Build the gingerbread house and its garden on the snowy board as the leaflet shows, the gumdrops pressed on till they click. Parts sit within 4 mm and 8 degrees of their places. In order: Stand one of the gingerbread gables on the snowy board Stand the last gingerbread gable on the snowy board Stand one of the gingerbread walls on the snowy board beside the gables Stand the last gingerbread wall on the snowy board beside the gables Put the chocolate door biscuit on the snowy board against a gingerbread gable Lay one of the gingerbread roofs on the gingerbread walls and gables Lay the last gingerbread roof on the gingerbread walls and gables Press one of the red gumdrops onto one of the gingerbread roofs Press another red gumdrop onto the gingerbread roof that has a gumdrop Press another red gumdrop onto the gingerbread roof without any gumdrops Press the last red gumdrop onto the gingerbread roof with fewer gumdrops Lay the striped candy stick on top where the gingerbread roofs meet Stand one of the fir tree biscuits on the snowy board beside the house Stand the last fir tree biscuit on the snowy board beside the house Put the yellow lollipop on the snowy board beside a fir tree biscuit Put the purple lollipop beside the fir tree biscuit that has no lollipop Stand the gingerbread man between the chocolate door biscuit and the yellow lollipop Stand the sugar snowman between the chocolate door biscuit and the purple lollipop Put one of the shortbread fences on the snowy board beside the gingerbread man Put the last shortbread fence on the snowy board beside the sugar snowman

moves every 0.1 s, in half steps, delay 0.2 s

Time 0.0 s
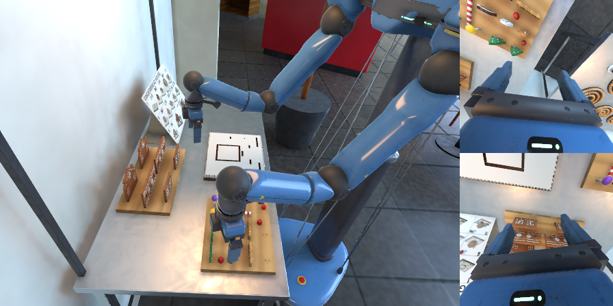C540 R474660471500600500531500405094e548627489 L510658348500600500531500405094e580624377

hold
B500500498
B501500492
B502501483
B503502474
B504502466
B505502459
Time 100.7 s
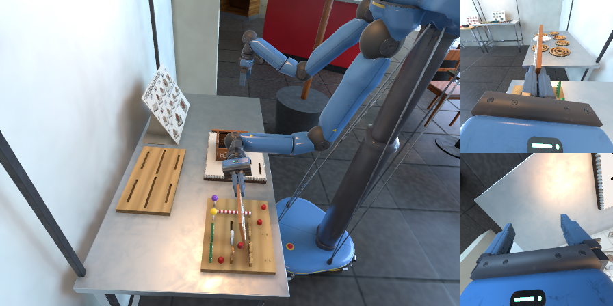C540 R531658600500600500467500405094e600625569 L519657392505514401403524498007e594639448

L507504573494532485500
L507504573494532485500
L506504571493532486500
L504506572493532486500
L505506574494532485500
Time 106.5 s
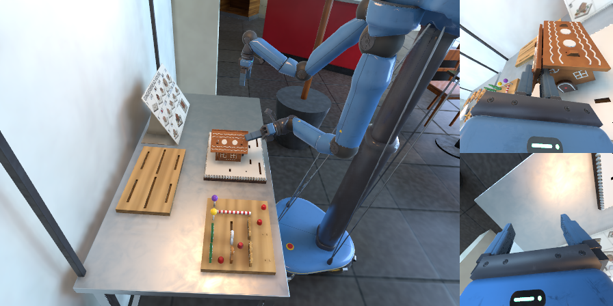C540 R531658600500600500467500405094e600625570 L530679493407524472500576565019e615640440

L540500495504496500500
L532500488511490499500
L523500479517484498500
L517502473522480500500
L515502468525476500518
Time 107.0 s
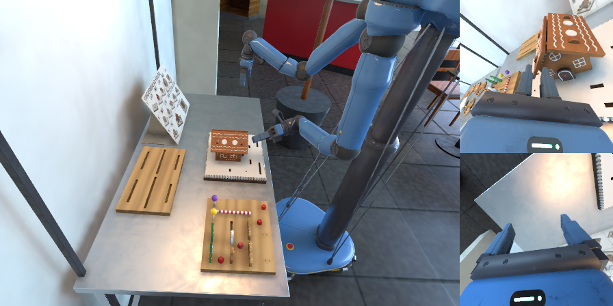C540 R531658600500600500467500405094e600625569 L539679491409526469497572569019e615640437

L512504467525474500500
L513504468525472500500
L513502468525472500500
L511502469524474503500
L511504469524472503500
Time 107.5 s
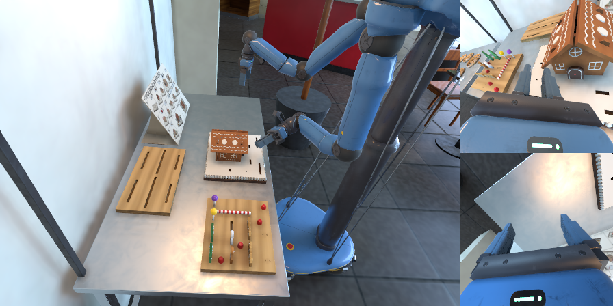C540 R531658600500600500467500405094e600625569 L543680483418535455479554582032e615639435

L512504471524472503500
L510504472522472504500
L510504472521472505500
L510502472521470505500
L511504474522470507500
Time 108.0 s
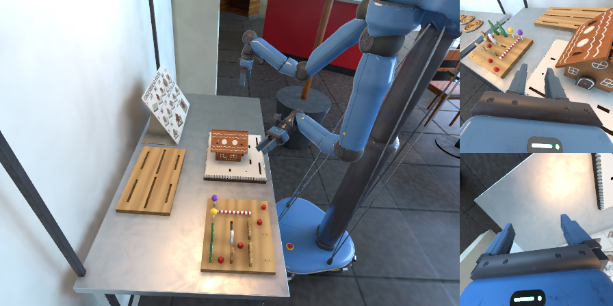C540 R531658600500600500467500405094e600625569 L546681474430545444455533583037e617639435

L509504475520470508500
L509504473520470508500
L509502473520470508500
L507502474518470509500
L508504476517470511500
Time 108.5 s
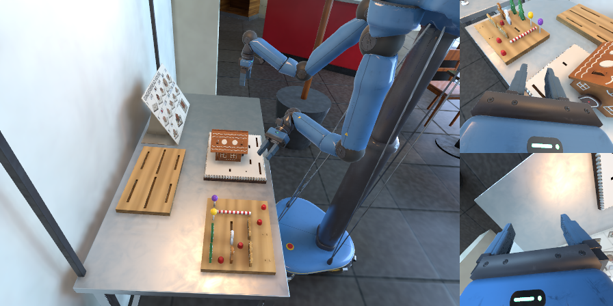C540 R531658600500600500467500405094e600625570 L549682467444553436431513571037e618639435

L506504477515470512500
L505504475515468512500
L504504473515468512500
L504504473513470511500
L502504474512470514500
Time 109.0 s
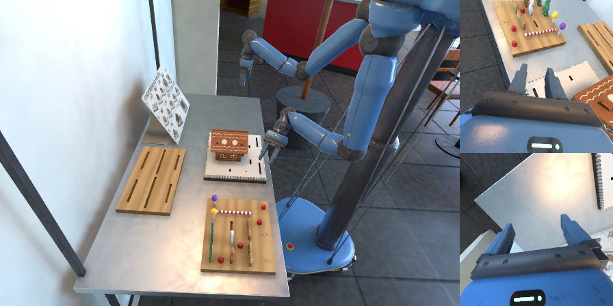C540 R531658600500600500467500405094e600625569 L550683460459559430412495548037e620639435

L500506475512468514500
L500506475512468514500
L500504473512468514500
L501506472512468514500
L502506474510468515500
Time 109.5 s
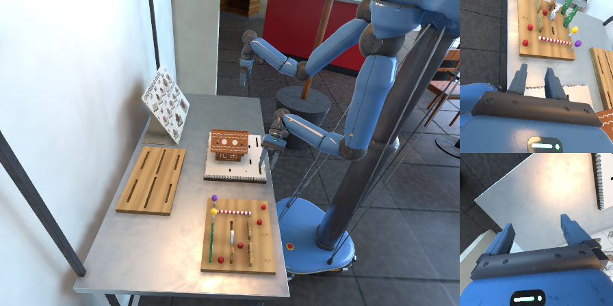C540 R531658600500600500467500405094e600625569 L550685452473563427404478518037e621639437

L500506475510470515500
L500506475510470515500
L500506473510468515500
L500506475509468513500
L501506477509468513500
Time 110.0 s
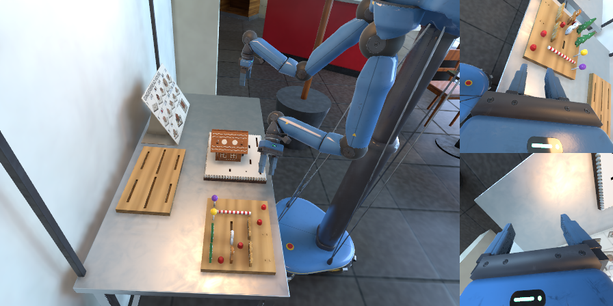C540 R531658600500600500467500405094e600625570 L550687445486568428408465485037e622639439

L501504477510468515500
L500504478510468515500
L502504478509468513500
L501504481509468513500
L501504481509468513500
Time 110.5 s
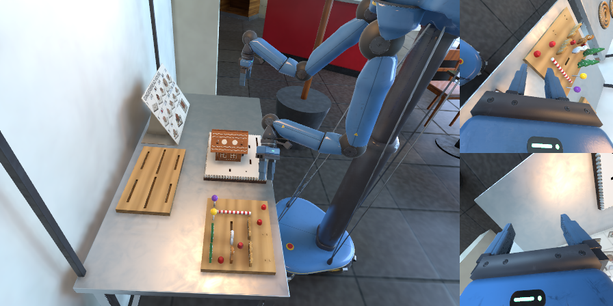C540 R531658600500600500467500405094e600625570 L550689438498574432423456454037e623640442

L500504482511466512500
L500504482511466512500
L501504484509468513500
L501504484509468513500
L502504486511468512500
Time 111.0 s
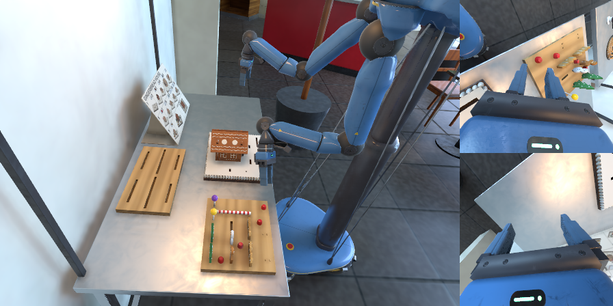C540 R531658600500600500467500405094e600625570 L550690433509581442448454428037e622640444

L502502486511468512500
L502502486510466511500
L500504487510466511500
L500504487510468511500
L501502488510468511500
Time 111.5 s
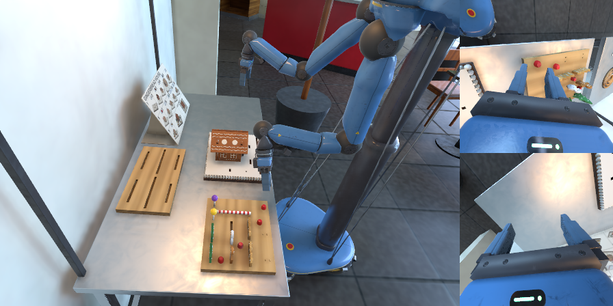C540 R531658600500600500467500405094e600625569 L551691429517587455479458412037e620640446

L502502490510466511500
L501502488509466509500
L501504488509466509500
L500504491509466509500
L500502491511466508500
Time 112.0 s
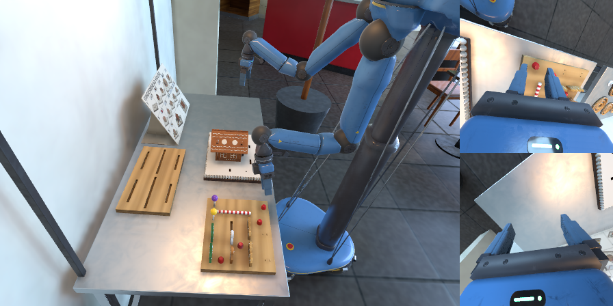C540 R531658600500600500467500405094e600625570 L551692426520593469513467407037e619640448

L500502491511466508500
L500502491510466506500
L500502491510466506500
L500504491510466506500
L500504491510466506500
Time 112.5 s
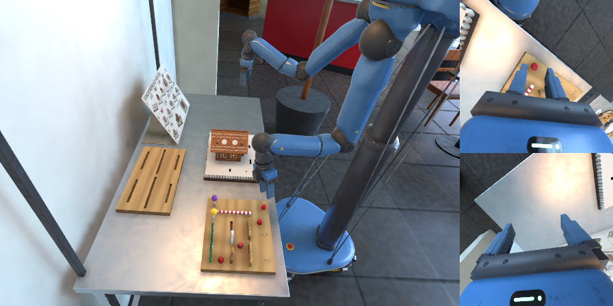C540 R531658600500600500467500405094e600625570 L550693423521597486545478414037e616640448

L498502492510466506500
L498502492509466504500
L500502491511464503500
L500502491511464503500
L498502492511466503500
